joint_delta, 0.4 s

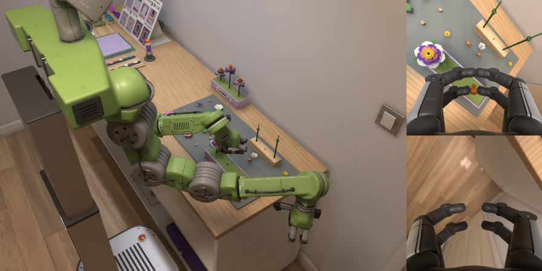R joints 44 13 48 46 130 134 42, 444 -552 124, 0 0 -100, 72 70 0, 25, tips 19 -21 131, 18 20 131, -18 20 131, -18 -20 131. L joints -51 6 50 53 117 114 -38, 501 -156 152, 48 8 -87, 61 -75 27, 0, tips 18 8 130, 18 -4 130, -18 -14 130, -18 13 129. Torso joints 776. Base. Camera -178 -898 1180, 42 59 -69, 82 -57 0

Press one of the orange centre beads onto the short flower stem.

R500500499500500499500500t500499500i500500500m500500500r500500500 L596468546534614598464500t500498499i500504498m500504499r500496499 B500500500
